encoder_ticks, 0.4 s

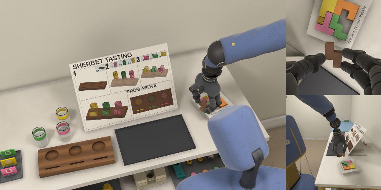R joints 136 15 -122 120 -50 20 -32, 643 43 89, 15 8 -99, -69 -71 -16, 31, tips 0 -27 176, 15 26 178, -15 26 178. Torso joints 454. Base. Camera -583 230 1389, 70 4 -71, 0 -100 -5
3591,2222,658,3415,1477,2271,1679,31,0,-27,176,15,26,178,-15,26,178,454,0,0,2048

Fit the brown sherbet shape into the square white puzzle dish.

3553,2227,605,3320,1431,2380,1725,16,0,-20,174,15,21,176,-15,19,176,456,0,0,2048
